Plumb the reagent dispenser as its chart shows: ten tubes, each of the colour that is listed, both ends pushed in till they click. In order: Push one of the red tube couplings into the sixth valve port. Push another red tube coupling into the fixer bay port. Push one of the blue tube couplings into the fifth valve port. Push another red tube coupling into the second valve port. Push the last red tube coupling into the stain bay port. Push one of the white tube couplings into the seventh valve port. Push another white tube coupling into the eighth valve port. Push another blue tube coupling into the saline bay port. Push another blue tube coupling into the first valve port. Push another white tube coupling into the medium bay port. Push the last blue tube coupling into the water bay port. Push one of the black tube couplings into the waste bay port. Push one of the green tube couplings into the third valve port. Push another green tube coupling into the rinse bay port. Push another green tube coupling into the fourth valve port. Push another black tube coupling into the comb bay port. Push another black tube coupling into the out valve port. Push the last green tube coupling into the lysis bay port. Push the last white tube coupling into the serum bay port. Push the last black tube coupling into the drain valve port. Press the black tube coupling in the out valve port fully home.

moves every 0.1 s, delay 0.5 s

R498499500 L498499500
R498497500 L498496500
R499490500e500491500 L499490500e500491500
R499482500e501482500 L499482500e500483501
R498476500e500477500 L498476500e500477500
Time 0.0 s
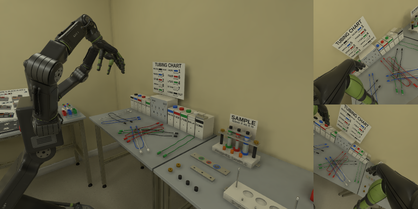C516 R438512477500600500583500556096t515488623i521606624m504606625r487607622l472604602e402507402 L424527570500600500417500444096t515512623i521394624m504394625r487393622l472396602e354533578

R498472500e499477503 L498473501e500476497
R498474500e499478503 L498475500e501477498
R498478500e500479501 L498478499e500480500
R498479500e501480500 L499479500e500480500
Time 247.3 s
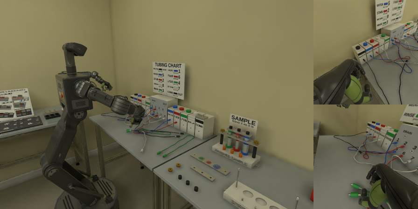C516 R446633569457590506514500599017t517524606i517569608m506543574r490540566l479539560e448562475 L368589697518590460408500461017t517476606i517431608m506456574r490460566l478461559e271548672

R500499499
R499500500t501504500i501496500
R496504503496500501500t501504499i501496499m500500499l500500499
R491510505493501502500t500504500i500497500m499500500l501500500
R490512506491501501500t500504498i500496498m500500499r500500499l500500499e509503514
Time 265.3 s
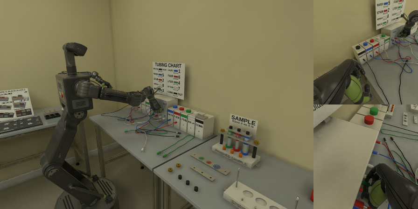C516 R500621622507584554554542428001t517535606i518557609m507545563r490543556l478542551e459570541 L369589697517590460408500461017t517476606i517431608m506456574r490460566l478461559e271547671

R500499500t500494502i499504500
R500498499t500489501i499512498m500499505r500499502l501498502
R499491493t501493500i499512498m500498507r500498506l501497503
R497484485499499500500i499507499m500498507r500499504l500498505e506491487
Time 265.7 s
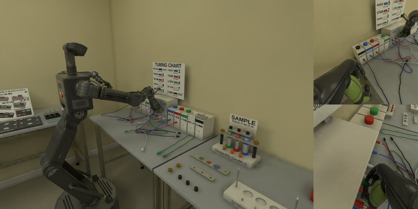C516 R500621622507584554554542428001t516535606i518558609m507545563r490543556l478542551e459570541 L368589697518590460408500461017t517476606i517431608m506456574r490460566l478461559e271547671

R492478475499495499500i500501500m500500506
R486475468499489499500t500500499i500498500r500500502l501500503
R484481469498482498500m499501503l501500502
R484490473498476497500r500500502
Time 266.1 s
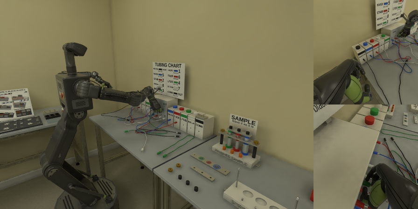C516 R500620622507584554554542428014t516526607i517567608m507544566r490542557l479540552e459570540 L368589697518590459408500461017t517476606i517431608m506456574r490460566l478461559e271547671

R484496477498474497500r500500502l500500502
R485499479498474496500r500500502
R485501481499473496500r500500502e497496466
R485502481499473496500e496494467
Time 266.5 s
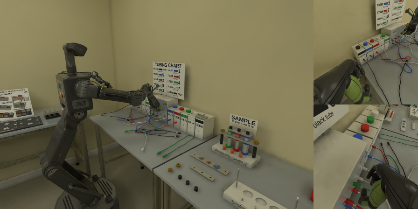C516 R495610610501585553566539436017t517524606i517570607m506543573r490541562l479539557e463566525 L368589697518590460408500461017t517476606i517431608m506456574r490460566l478461559e271547671

R485503482499473496500r500499501
R484504483500474496500
R484504483501474496500r500499501
R485503483501473496500
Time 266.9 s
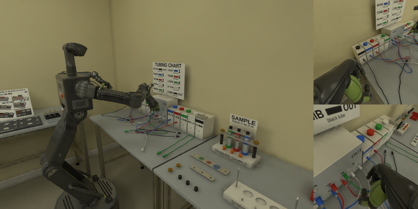C516 R489610602488586549586534462017t517524606i517570607m506543574r490541564l479539559e462565510 L368589697518590460408500461017t517476606i517431608m506456574r490460566l478461559e271547671

R485505484501473496500
R485506485502474496500
R485506485502474497500
R485505485503473497500
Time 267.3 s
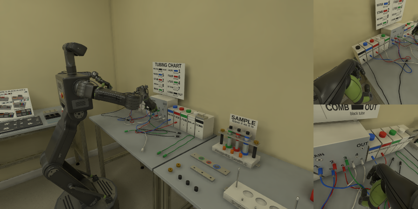C516 R480612594474588539596527504017t517524606i517570607m506543574r490540566l479539559e459563496 L368589697518590460408500461017t517476606i517431608m506456574r490460566l478461559e271547671

R485507485503473497500
R485507485503473497500
R485507486504473497500
R485507487504473497500
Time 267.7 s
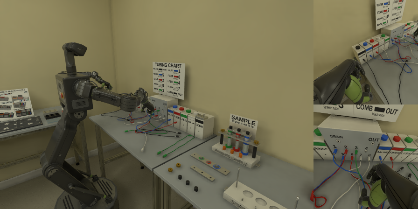C516 R474614588466589530590522537017t517524606i517570607m506543574r490540566l479539559e455562486 L368589697518590460408500461017t517476606i517431608m506456574r490460566l478461559e271547672

R485509486504473498500
R485509486504473499500
R484509486505473499500
R484509486505473499500e500502500
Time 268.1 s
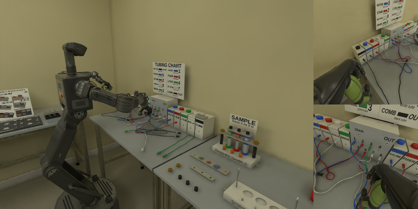C516 R467617581460590519569516571017t517524606i517570607m506543574r490540566l479539559e452561480 L368589697518590460408500461017t517476606i517431608m506456574r490460566l478461559e271547672

R483511486504474499500
R482511487504474500500
R481514487504475501500
R482516488504479501500
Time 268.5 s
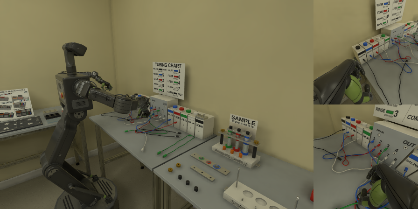C516 R461621575457590508536509593017t517524606i517570607m506543574r490540566l479539559e450562478 L368589697518590460408500461017t517476606i517431608m506456574r490460566l478461559e271547672

R485516490502487500500
R489514493
R493509496
hold
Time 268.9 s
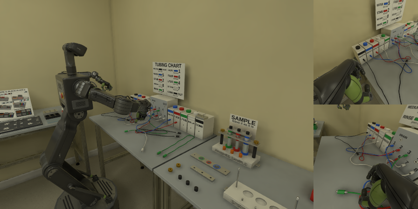C516 R453626569456590497498503600017t517524606i517570607m506543574r490540566l479539559e451565479 L368589697518590460408500461017t517476606i517431608m506456574r490460566l478461559e271548672

hold
hold
R491505499500499500500
R483511499500497500500
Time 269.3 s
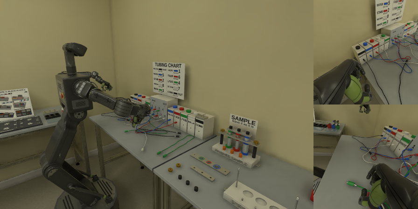C516 R448633565457590492482500598017t517524606i517570607m506543574r490540566l479539559e450567480 L369589697518590460408500461017t517476606i517431608m506456574r490460566l478461559e271548672

R478514498500497500500
R479513498501497500500
R484514497
R490515497
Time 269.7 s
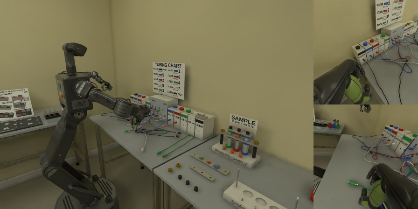C516 R446635565457590492482500598017t517524606i517570607m506543574r490540566l479539559e450568479 L369589697517590460408500461017t517476606i517431608m506456574r490460566l478461559e271548672

R493512497
R496507498
R498503499
hold
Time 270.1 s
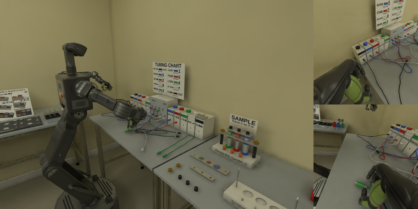C516 R438641564457590490477500597017t517524606i517570607m506543574r490540566l479539559e450570479 L368589697518590460408500461017t517476606i517431608m506456574r490460566l478461559e271548672

hold
Rt500505500i500495500
R499499499
Ri500495500
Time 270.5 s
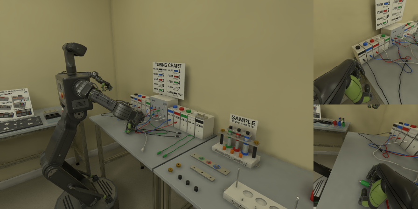C516 R436645564457590490478500597017t517524606i517570607m506543574r490540566l479539559e449572480 L368589697518590460408500461017t517476606i517431608m506456574r490460566l478461559e271548672

Ri500495500
Ri500495500
R500498499t501502500i501495500
Rt501503500i501495500
Rt500504500i500495500
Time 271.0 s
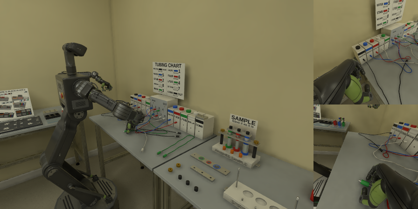C516 R436645564457590490478500597011t517529606i517566608m506543574r490540566l479539559e449571480 L368589697517590460408500461017t517476606i517431608m506456574r490460566l478461559e271548672

Ri501495500
Rt500499500i500499499
Rt500503498i501495497m500500499r500500499l500500499
Rt501508496i501492495m501500497r500500497l501500498
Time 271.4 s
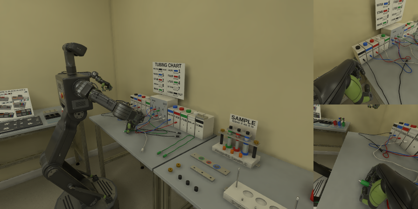C516 R436645564457590490478500597005t518531606i518560608m506543574r490540566l479539559e449571480 L368589697518590460408500461017t517476606i517431608m506456574r490460566l478461559e271548672

Rt501511495i502489494l501501497
Rt501511495m500500497r500500497
Rm500500497r500500497l501500497
R500494499t502514493i503486492m500500497r500500497l500500498
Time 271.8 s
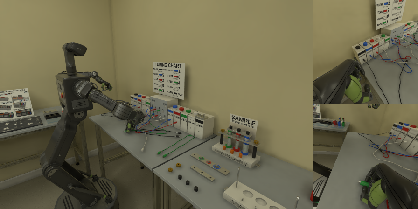C516 R436644564457590490478500597004t518532606i519558608m506543574r490540566l479539559e449571480 L368589697518590460408500461017t517476606i517431608m506456574r490460566l478461559e271548672

R500484500t502515492i503485491m500500497r500500497l500500498
R501471503t502516492i504484491m500500497r500500497l500500498
R501458507m500500497l500501498e504484500
R502450513
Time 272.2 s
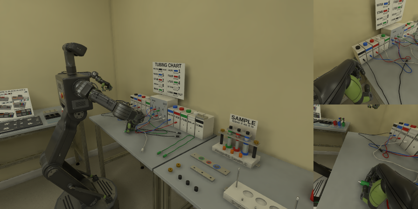C516 R436645564457590490478500597001t518534606i519557608m506543570r490540562l479540556e449571480 L368589697518590460408500461017t517476606i517431608m506456574r490460566l478461559e271548672

R505448517t502516491i504484490m500501498r500501498l500501499
R506450522
R506453528
R507459534m500501499r499501499l500501499
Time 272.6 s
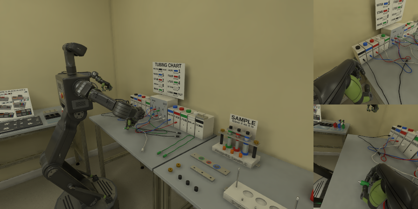C516 R437633566457590491478500597001t518534606i518556608m507543566r490540559l479540553e450567478 L368589697518590460408500461017t517476606i517431608m506456574r490460566l478461559e271548672

R508464539
R508472540499504500500
R508480538499513500500r500502499e511492528
R507489532498520500500e506493515
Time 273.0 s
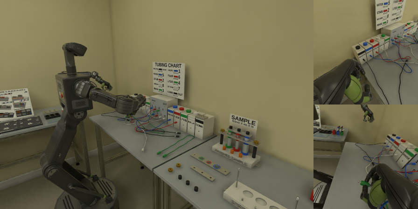C516 R439612575457590491478500597001t517534606i518556608m507544564r490541557l478541552e454563484 L368589697517590460408500461017t517476606i517431608m506456574r490460566l478461559e271548672

R505494527498524499500e504493510
R504498523498525499500
R505501521498526500500
R505503520498526501500
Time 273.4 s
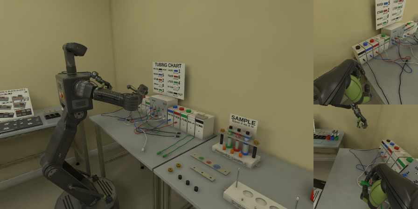C516 R443600593456590493486501599002t517534606i518556608m507545563r490542556l478542551e460562498 L369589697517590460408500461017t517476606i517431608m506456574r490460566l478461559e271547672

R505504519498526501500
R504506517498525501500
R503507516498526501500
R503507516498526501500
